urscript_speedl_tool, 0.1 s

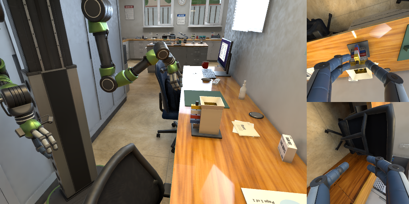R -396 433 511, 65 66 -39, 59 -75 -30, 42, tips 0 -30 145, 12 29 147, -12 29 147. L 147 333 953, 33 93 -16, 49 -3 87, 33, tips 0 26 145, 12 -25 147, -12 -25 147. Base. Camera 600, -1 41 91, 100 1 0

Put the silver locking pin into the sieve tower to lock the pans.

speedl(in_tool([0.000, 0.000, 0.000, 0.00, 0.00, 0.00]), a=5) # right
rq_move(169) # right
set_thumb([0.000, 0.000, 0.000]) # right
set_index([0.000, 0.000, 0.000]) # right
set_middle([0.000, 0.000, 0.000]) # right
speedl(in_tool([0.000, 0.000, 0.000, 0.00, 0.00, 0.00]), a=5) # left
rq_move(187) # left
set_thumb([0.000, 0.000, 0.000]) # left
set_index([0.000, 0.000, 0.000]) # left
set_middle([0.000, 0.000, 0.000]) # left
set_base([0.000, 0.000, 0.00])
